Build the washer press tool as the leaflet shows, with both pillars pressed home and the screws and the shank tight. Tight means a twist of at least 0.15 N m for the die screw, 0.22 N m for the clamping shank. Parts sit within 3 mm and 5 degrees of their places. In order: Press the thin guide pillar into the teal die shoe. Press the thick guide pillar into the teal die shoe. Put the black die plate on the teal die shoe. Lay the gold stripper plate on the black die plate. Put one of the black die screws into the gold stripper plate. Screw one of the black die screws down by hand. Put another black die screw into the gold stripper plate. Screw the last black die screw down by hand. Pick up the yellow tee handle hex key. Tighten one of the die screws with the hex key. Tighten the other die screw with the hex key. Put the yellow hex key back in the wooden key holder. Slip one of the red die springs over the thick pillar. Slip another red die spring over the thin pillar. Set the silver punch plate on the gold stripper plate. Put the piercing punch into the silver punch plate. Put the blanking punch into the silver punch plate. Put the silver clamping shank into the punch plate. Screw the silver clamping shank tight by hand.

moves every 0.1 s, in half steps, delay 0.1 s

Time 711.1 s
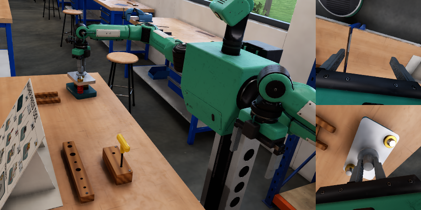C525 R415647641500600500558500581025e502592673 L573609406500600500550500413110e654593386

R500500502502598500500
R502500502502600500500
R502500502502600500500
R504500504502600500500e500506500 Le498498500
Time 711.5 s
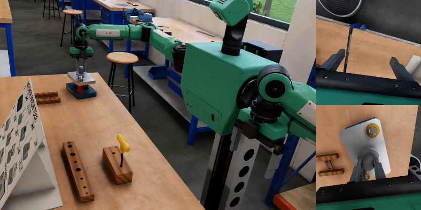C525 R415647641500600499598500520025e502592673 L572609406500600500550500413110e654593386

R504500504502594500500
R506500504500560498500
hold
R506498502500506500500
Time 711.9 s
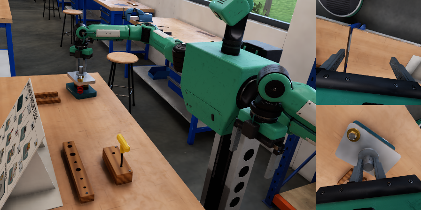C525 R415647641500600500597500476025e502593673 L572609406500600500550500413110e654593386

hold
hold
R506498500500500498514
R506498502500500498513
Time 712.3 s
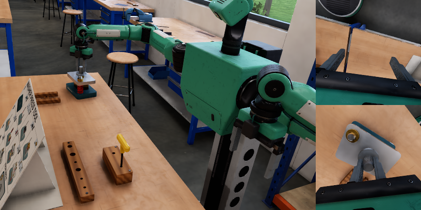C525 R415647641500600500597500475038e503593673 L572609406500600500550500413110e654593386

R502498500
hold
hold
R502488498
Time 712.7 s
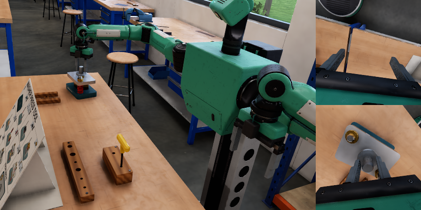C525 R415647641501600500597499475037e502593673 L572609406500600500550500413110e654593386

R504472498
R506450500
R508432499
R517430493
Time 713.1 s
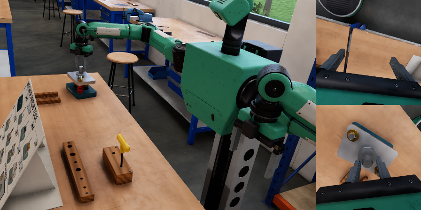C525 R416640641501600500597499475037e502593673 L572609406500600500550500413110e654593386

R531438484
R560454472
R585468460e545498519
R593476458e551500520
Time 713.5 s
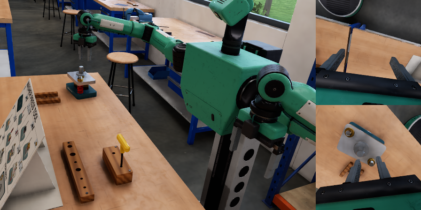C525 R425628636500600500597500475037e509592676 L572609406500600500550500413110e654593386

R591482460e549498517
R580486468e545498515
R564490474
R541492485
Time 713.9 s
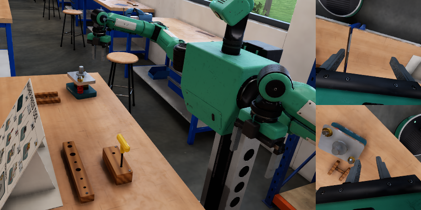C525 R443624629500600500597500475037e519591679 L572609406500600500550500413110e654592386

R523494494
R512498497
R506498498500500500500
hold
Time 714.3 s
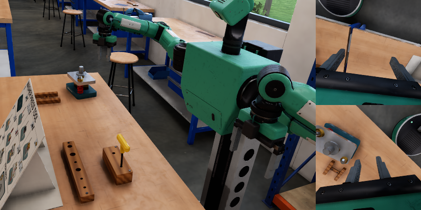C525 R447623627500600500597500475037e520591680 L572609406500600500550500413110e654593386

hold
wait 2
R502500502
hold
R502500502
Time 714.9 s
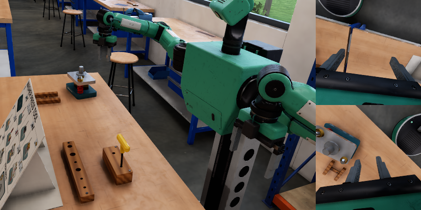C525 R447624627500600500597500475037e521591680 L572609406500600500550500413110e654593386

hold
hold
hold
hold
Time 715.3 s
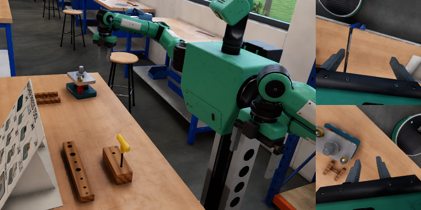C525 R447624627500600500597500475037e521591680 L572609406500600500550500413110e654593386

hold
hold
hold
hold
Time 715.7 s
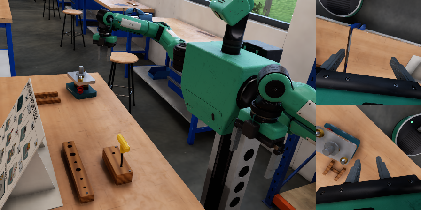C525 R447624627500600500597500475037e521591680 L572609406500600500550500413110e654593386

done
